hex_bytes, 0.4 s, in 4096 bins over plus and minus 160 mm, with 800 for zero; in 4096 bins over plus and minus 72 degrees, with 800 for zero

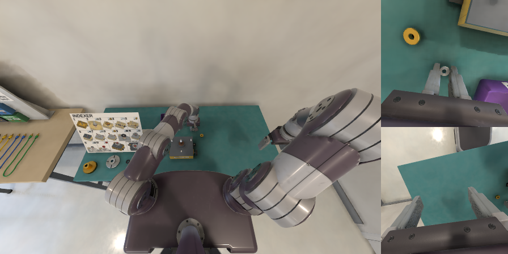R 391 568 254, 0 100 0, -100 0 0, 94. L 19 849 530, 0 100 -1, -100 0 -3, 21. Base. Head 0 57. Camera 873, 0 84 54, 100 0 0

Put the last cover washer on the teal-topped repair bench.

8008008008008008000007FE80487C800800800D51800800800800800
